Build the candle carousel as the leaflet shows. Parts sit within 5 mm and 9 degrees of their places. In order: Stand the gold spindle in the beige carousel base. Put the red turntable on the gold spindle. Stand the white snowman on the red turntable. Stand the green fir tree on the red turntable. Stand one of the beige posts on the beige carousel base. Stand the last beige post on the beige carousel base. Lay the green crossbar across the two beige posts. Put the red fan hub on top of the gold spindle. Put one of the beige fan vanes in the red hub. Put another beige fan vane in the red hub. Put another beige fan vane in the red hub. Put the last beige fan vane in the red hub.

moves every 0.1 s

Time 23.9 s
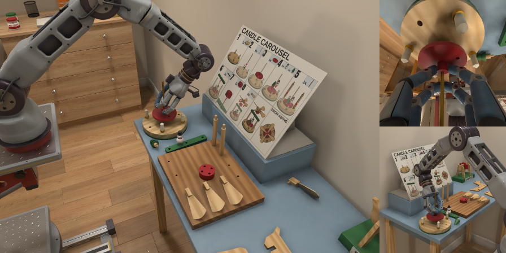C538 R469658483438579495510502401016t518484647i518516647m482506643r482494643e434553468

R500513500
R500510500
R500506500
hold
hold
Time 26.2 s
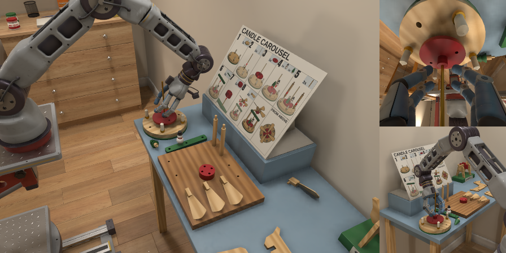C538 R468657483439579495509502400036t518474647i518526646m482525647r482474646e433553468

R494466497500503498500
R489458495500505496500
R485450493500507493500
R482444492500510491500
R481443492499511490500
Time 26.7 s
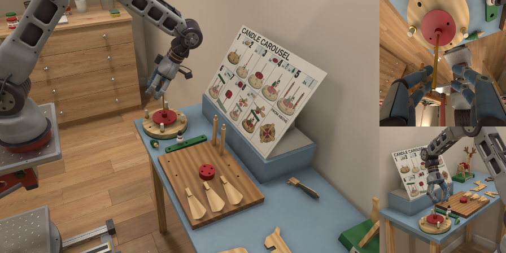C538 R462634481448585502498501400036t518474647i518526646m482525647r482474646e418535463

R480442492499512490500
R483447490499513489500
R495468482498514488500
R510494475497514488500
R523520473496514488500
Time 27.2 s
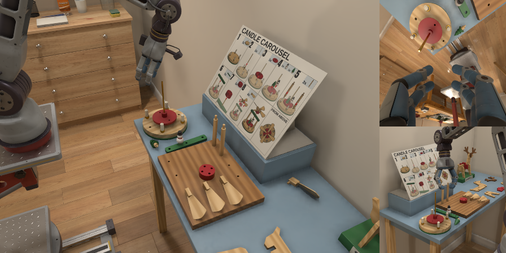C538 R460619472468594509475501403036t518474647i518526646m482525647r482474646e396521455

R529534474496515488500
R531543475495514488500
R531545476495514488500
R531545476495513489500
R532545476494512489500
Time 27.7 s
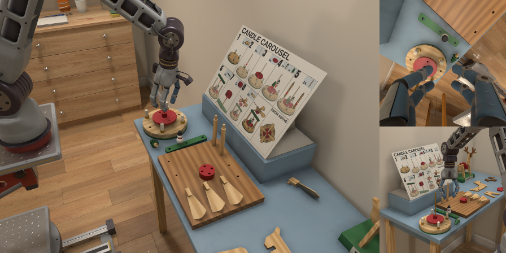C538 R476640460488599507453500412036t518474647i518526646m482525647r482474646e404525451

R532546476494511490500
R531544477495510491500
R528540479496508494500
R523532483496506495500
R514520491
